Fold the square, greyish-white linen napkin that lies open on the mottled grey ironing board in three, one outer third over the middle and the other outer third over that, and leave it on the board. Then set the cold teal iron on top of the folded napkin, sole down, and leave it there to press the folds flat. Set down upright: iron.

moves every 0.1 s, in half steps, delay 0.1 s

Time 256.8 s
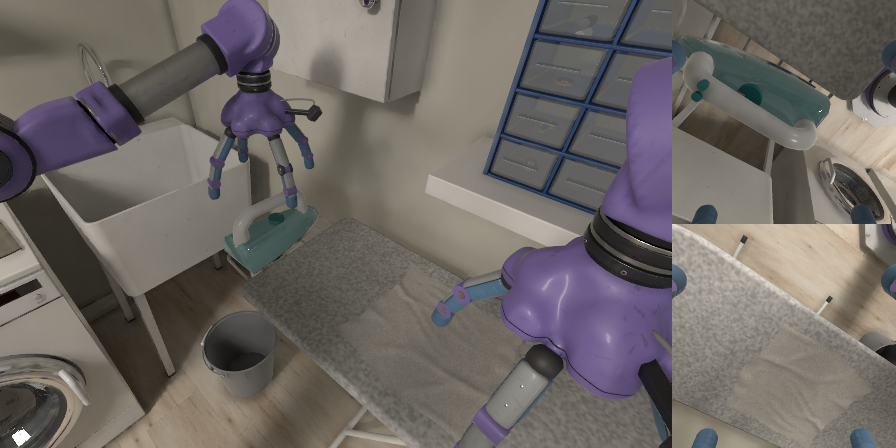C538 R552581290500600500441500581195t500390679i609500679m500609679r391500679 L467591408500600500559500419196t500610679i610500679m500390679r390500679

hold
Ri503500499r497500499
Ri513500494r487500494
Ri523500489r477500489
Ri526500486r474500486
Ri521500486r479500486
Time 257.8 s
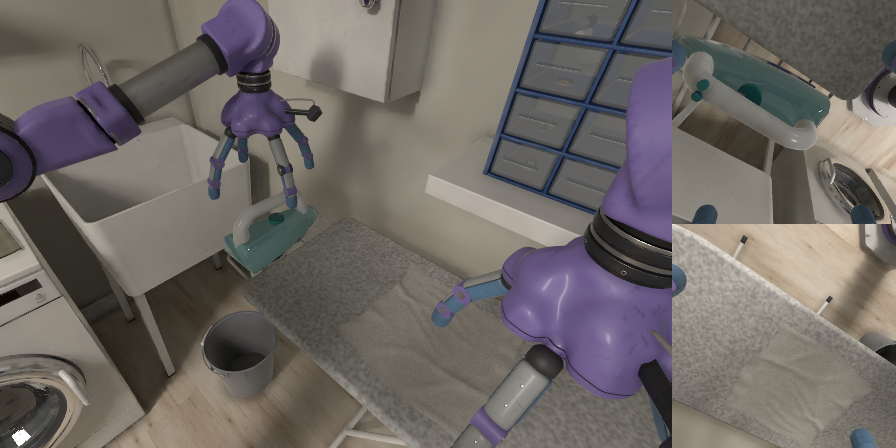C538 R552581290500600500441500581195t500390679i643500660m500609679r357500660 L467591408500600500559500419196t500610679i610500679m500390679r390500679

R499510525511494500500t500512500m500488500
R495524565527482500500t500512500
R488532593540476499500t500510499m500490499
R479526601547476500500t500506500m500490500
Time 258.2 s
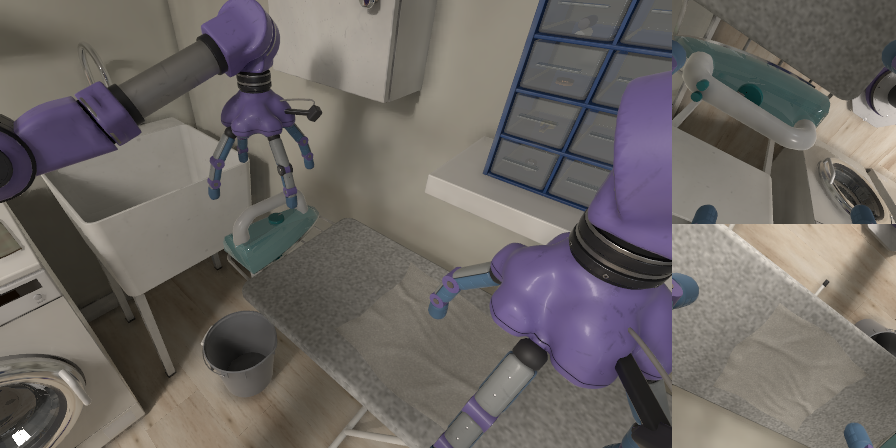C538 R551585302499599515433488573174t500403679i642500661m500597679r358500661 L467591408500600500559500419196t500610679i610500679m500390679r390500679

R471514601549480503500t500505500m500489500
R468500601551484505500t500505500m500488500
R463484598552488509500t500507500m500489500
R454466592550492513500t500508500m500489500
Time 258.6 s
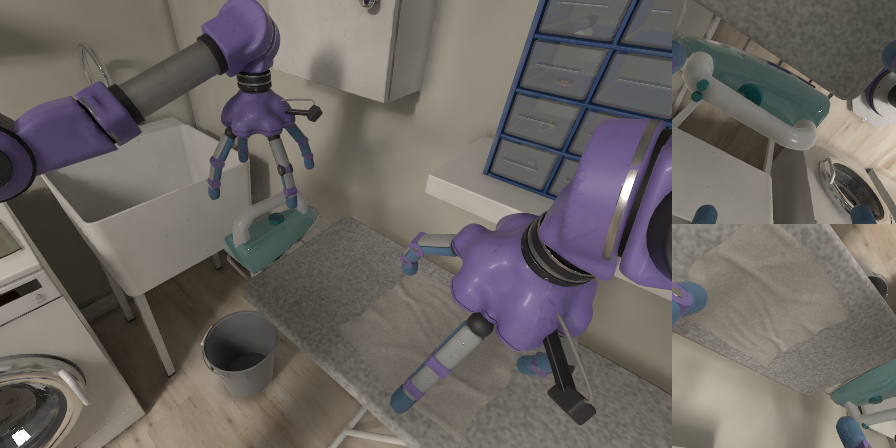C538 R544585324492588547426463556153t500410679i642500661m500583679r358500661 L467591408500600500559500419196t500610679i610500679m500390679r390500679

R453454582549492514500t500508500m500488500
R452448572549490514500t500508500m500488500
R457444562548492513500t500508500m500488500
R464442555546494512500t500508500m500488500
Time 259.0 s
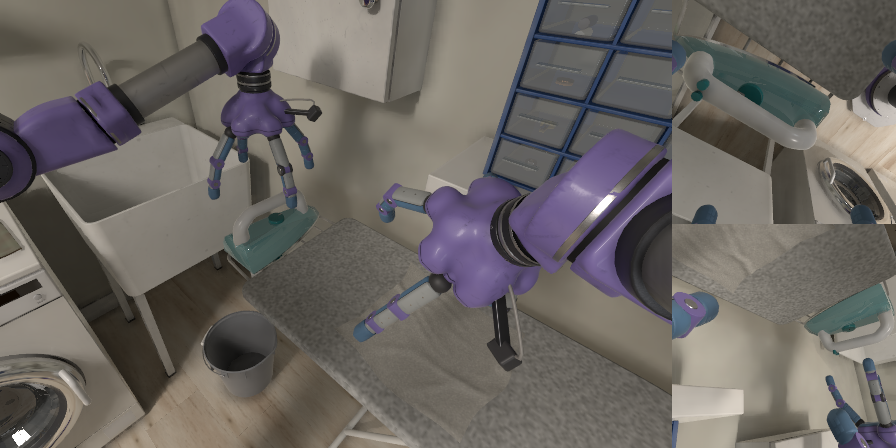C538 R534574340481567572428441536128t500421679i642500661m500569679r358500661 L467591408500600500559500419196t500610679i610500679m500390679r390500679

R473442550544496509500t500508500m500488500
R484446542541500506500t500508500m500488500
R492448538538502503500t500511500m500488500
R503456530535508500500t500512500m500487500
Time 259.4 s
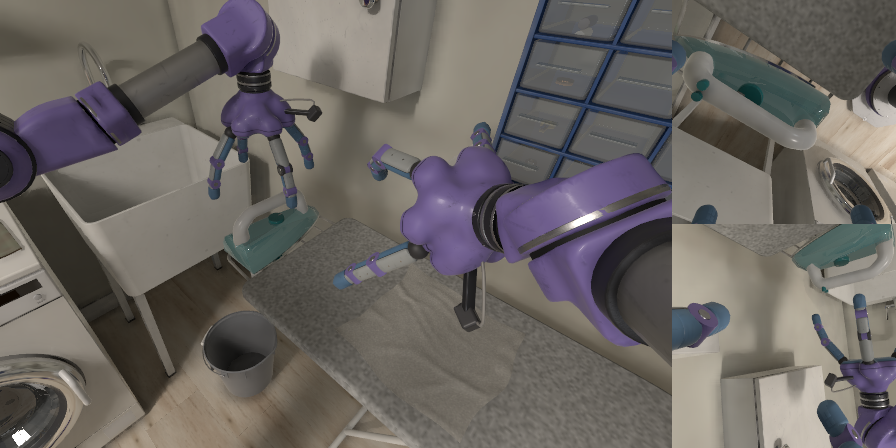C538 R529562349478544587430431517102t500432679i642500661m500554679r358500661 L467591408500600500559500419196t500610679i610500679m500390679r390500679

R513468523531512495500t500512500m500487500
R519476518527516494500t500512500m500487500
R528494512524524494500t500512500m500487500
R537514504523532498500t500513500m500487500
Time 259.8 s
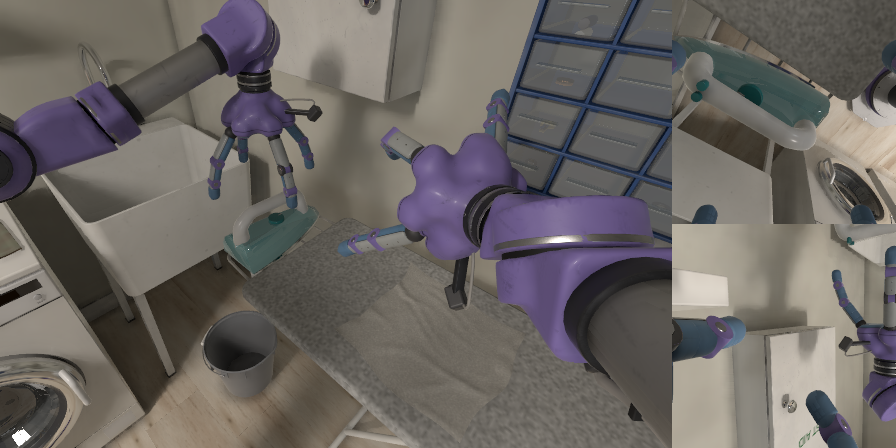C538 R533556354487529595429431512074t500447679i642500661m500540679r358500661 L467591408500600500559500419196t500610679i610500679m500390679r390500679

R533518497524532505500t500512500m500488500
R523508498525526512500t500513500m500493500
R513500502525524518500t500513500m500496499
R520496504522528515500t500513500m500498499
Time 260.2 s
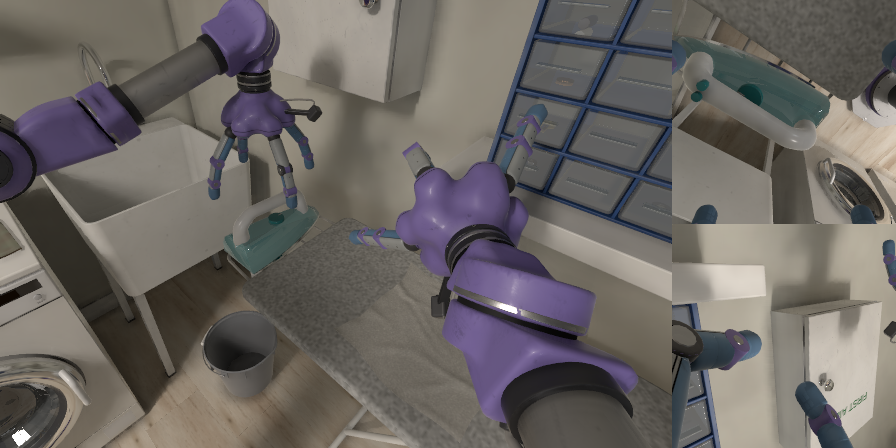C538 R539558354506513599435425514045t500463679i642500661m500528680r358500661 L467591408500600500559500419196t500610679i610500679m500390679r390500679

R530494502518534508500t500504498i503500497m500491496r497500497
R544502494507540504500t500504500i504500496m500499500r496500496
R559514484494546505500t500507497i503500497m500491496r497500497
R560530471483546508500t500500501m500504502
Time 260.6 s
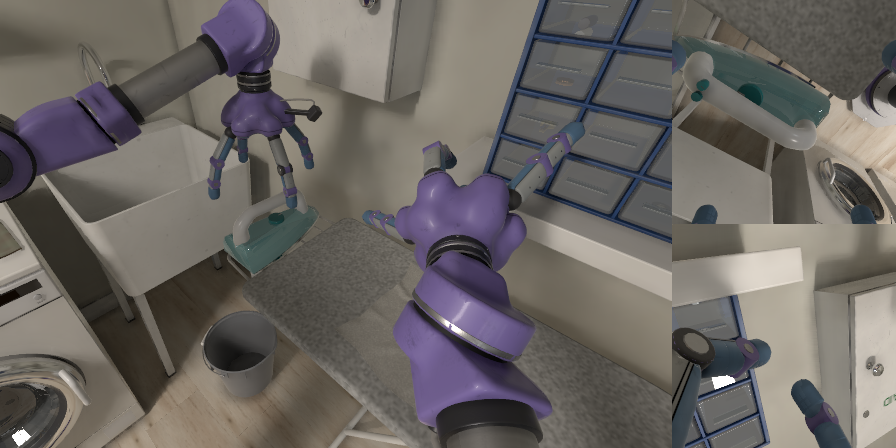C538 R550558352535507594446420526029t500474678i641500662m500522677r359500662 L467591408500600500559500419196t500610679i610500679m500390679r390500679

R555546462477542513500t500500501i503500497r497500497
R544558453474538519500i503500497r497500497
R533566447469536523500i503500497r494500494
R522570441465534524500i503500497r493500494
